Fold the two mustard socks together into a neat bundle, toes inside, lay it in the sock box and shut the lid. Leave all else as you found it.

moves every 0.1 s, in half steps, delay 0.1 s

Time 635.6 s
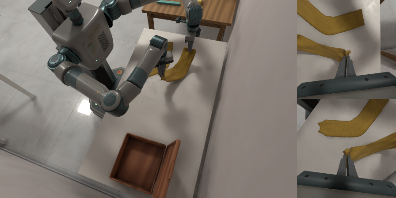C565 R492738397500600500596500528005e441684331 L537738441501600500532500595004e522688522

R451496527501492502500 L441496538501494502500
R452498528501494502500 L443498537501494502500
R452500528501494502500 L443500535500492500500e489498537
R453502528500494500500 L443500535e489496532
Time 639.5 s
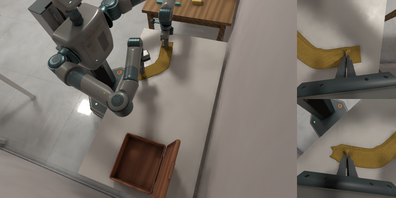C565 R460760417500600500592500538005e445696334 L502759467500600500521500598004e512697550

L496514502
R496506500
hold
hold
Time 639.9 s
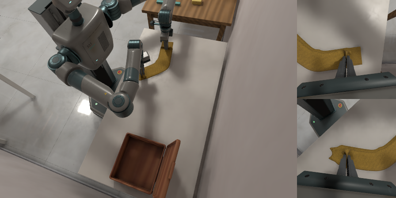C565 R460763417500600500592500539005e445698334 L502762467500600500521500598004e512698551

R496500504 L494500501
R494500510 L491502500
hold
hold
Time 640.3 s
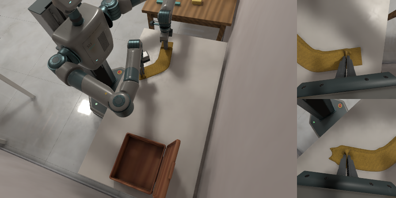C565 R459763418500600500592500539005e445698335 L501763467500600500521500598004e512698551

hold
hold
R496498500500500500515 L496498502500500500516
R490498498 L499498507
R484500495 L501500511
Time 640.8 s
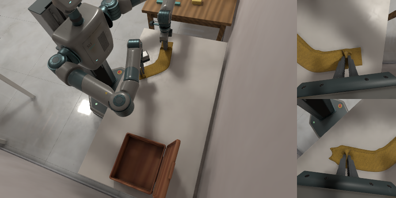C565 R459763418500600500592500539020e445698335 L501763467500600500521500598020e512699551

R486500494 L501500511
hold
hold
hold
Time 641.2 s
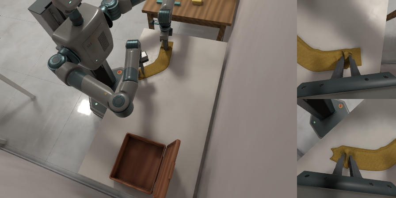C565 R457763417500600500592500539020e445698334 L501763469500600500521500598020e511699553

hold
hold
R490498498500500500516 L499498507500500500516
R484498495 L500498513
R484498495 L500498513
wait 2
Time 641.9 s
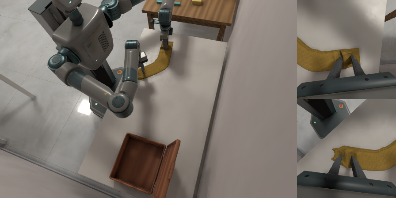C565 R456763417500600500592500539037e444698334 L501763470500600500521500598036e510699555

hold
hold
hold
R489500496500500500516 L499498507500500500516
R483500493 L502498513
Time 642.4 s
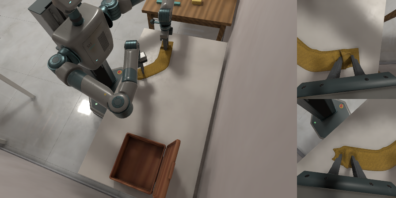C565 R455763417500600500592500539037e444698333 L502763471500600500521500598037e509699555

L502498513
L499498507
hold
hold
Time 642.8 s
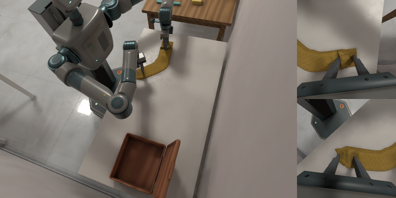C565 R454763416500600500592500539053e443698332 L502763473500600500521500598053e508699557

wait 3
R497500499501500497500 L497490499
R497502499502500495500 L497482499
R497504499504500494500 L497476499
R497504499504500494500 L496476500
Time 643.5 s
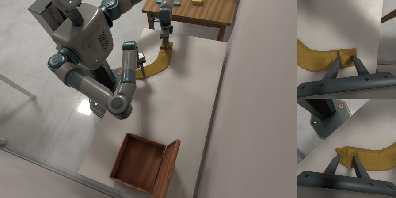C565 R454764416502600500592498539053e443699332 L502762473500600500521500598052e508698557

L498482501
hold
hold
L497498499
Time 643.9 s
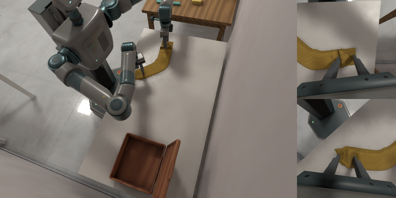C565 R454764416504600502592496539053e442699331 L502759473500600500521500598052e508697557

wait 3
R499502498499500498488 L496496491500500500481
R500502500 L493496481
R502502499 L493496477
R503502501500500500497 L493500477
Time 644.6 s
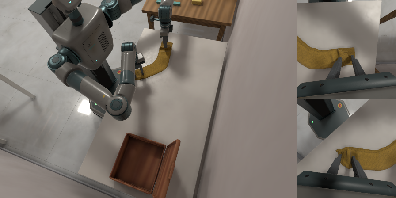C565 R454764416504600502592495539041e442699331 L501759472500600500521500598033e509697556

R503502501 L495506485
R503502501 L496514493
R503502501 L498520496
R504502503 L499522498
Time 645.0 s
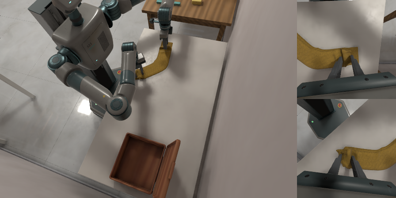C565 R454764416504600502592495539038e442699331 L501760469500600500521500598033e511698553

L500516500
R500502500501500497505
hold
R497502499500500500496
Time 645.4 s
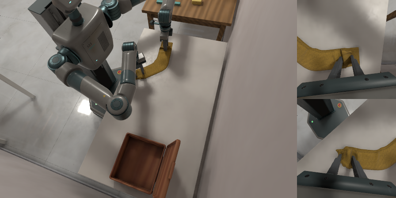C565 R455764416505600502592495538042e443699331 L501763469500600500521500598033e511699553

R497502499500500500500
hold
hold
hold
R505502502500500500490 L498500505502500499513
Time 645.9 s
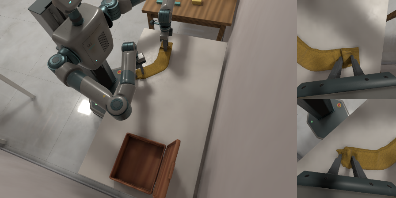C565 R455764416505600502592495538039e442699331 L501763469500600500521500598033e511699553

R510502506501500497490 L501500511
R510500506501500497496 L501500511
hold
hold
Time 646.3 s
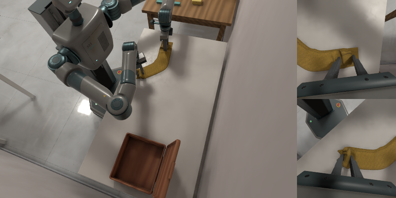C565 R456764417506600502592494538025e443699332 L501763470500600500521500598047e510699554

hold
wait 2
R505502502500500500490 L499498507500500500514
R509502505499500498490 L500498513
R509502505501500497493
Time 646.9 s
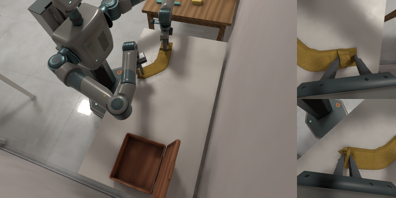C565 R457764417506600502592494538015e443699332 L502763471500600500521500598061e510699554

hold
hold
R500502500500500500500
hold
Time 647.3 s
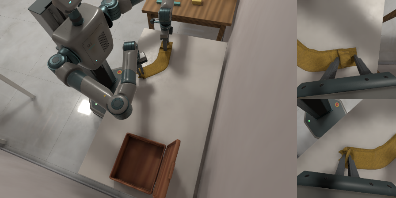C565 R458764418507600503592493538011e443700332 L502763472500600500521500598061e509699556

hold
R497502499500500500505
hold
R497502499500500500496
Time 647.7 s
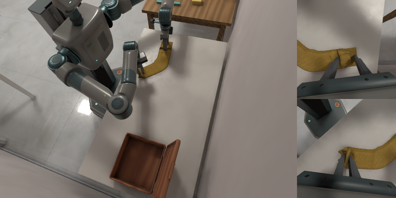C565 R458764418507600502592493538016e443700332 L502763472500600500521500598061e509699556

hold
hold
hold
R500502500500500500494
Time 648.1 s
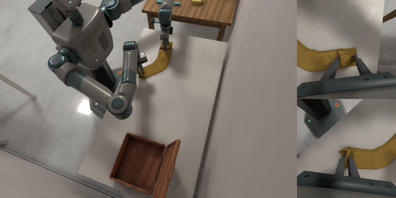C565 R458764418507600503592493538012e443700332 L502763472500600500521500598061e509699556

R503502501500500500494
R503502501
hold
hold
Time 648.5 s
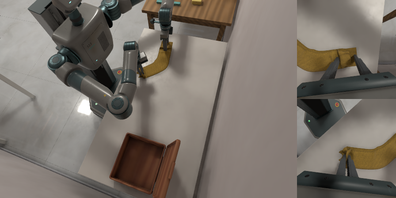C565 R459764418507600503592493538007e443700332 L502763472500600500521500598061e509699556

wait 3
L501478502
L502458504499500498500
L503448510494500501500
L504452516489500501500
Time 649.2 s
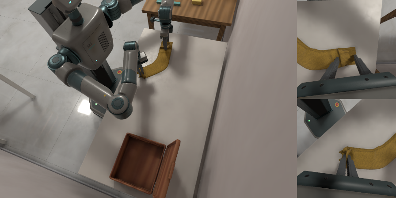C565 R459764418507600503592493538007e443700332 L502759472500600500521500598060e508698556

L504458527484500504500
L505466538482500504500
L508472552480500505500
L510478562480500505500
